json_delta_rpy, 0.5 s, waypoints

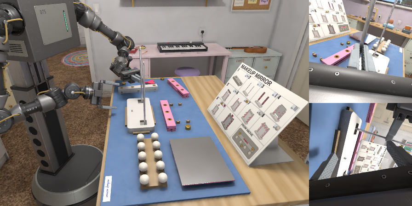R 421 -34 901, 77 57 -30, -5 52 85, 110. L 522 66 961, 80 -60 0, -60 -80 -1, 7. Base. Camera 879 -897 1386, -24 84 -48, 96 28 0

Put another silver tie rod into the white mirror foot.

{"right": {"position": {"x": 0.0, "y": 0.1, "z": 0.0}}, "left": {"position": {"x": -0.7, "y": -0.6, "z": -9.6}, "grip": 0.00}, "base": {"forward": 0.1, "left": 0.0, "turn_left": 0.0}}
